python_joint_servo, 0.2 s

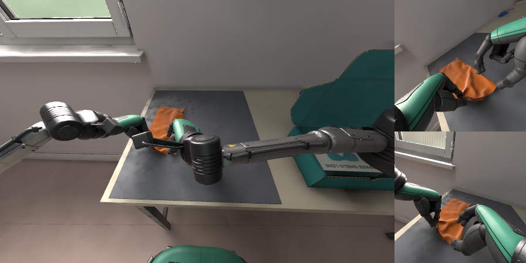R joints 93 27 -94 128 22 -76 115, 446 106 58, 18 47 -86, 98 1 21, 39, tips 15 20 124, 23 74 125, 6 74 125, -10 40 66, -22 39 60. L joints 21 67 -12 132 61 -61 34, 466 194 30, -2 -24 -97, -96 27 -5, 0, tips 15 -39 126, 18 -53 126, 7 -45 62, -10 -43 56, -22 -42 51. Torso joints 158. Base. Head 3 34. Camera 191 5 393, 67 5 -74, 6 -100 -1
right.servo_j([1.628, 0.472, -1.645, 2.233, 0.385, -1.321, 2.016])
right.gripper.move(0.039)
right.move_thumb(0.015, 0.020, 0.124)
right.move_index(0.023, 0.074, 0.125)
right.move_middle(0.006, 0.074, 0.125)
right.move_ring(-0.010, 0.040, 0.066)
right.move_little(-0.022, 0.039, 0.060)
left.servo_j([0.367, 1.175, -0.204, 2.312, 1.073, -1.068, 0.595])
left.gripper.move(0.000)
left.move_thumb(0.015, -0.039, 0.126)
left.move_index(0.018, -0.053, 0.126)
left.move_middle(0.007, -0.045, 0.062)
left.move_ring(-0.010, -0.043, 0.056)
left.move_little(-0.022, -0.042, 0.051)
torso.move(0.158)
base.move(0.000, 0.000, 0.000)
head.move(0.058, 0.594)

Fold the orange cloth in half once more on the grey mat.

right.move_index(0.023, 0.073, 0.125)
right.move_middle(0.006, 0.073, 0.125)
left.servo_j([0.291, 1.204, -0.130, 2.353, 1.040, -1.032, 0.677])
left.move_thumb(0.016, -0.058, 0.120)
left.move_index(0.019, -0.036, 0.120)
left.move_middle(0.007, -0.044, 0.063)
head.move(0.060, 0.593)
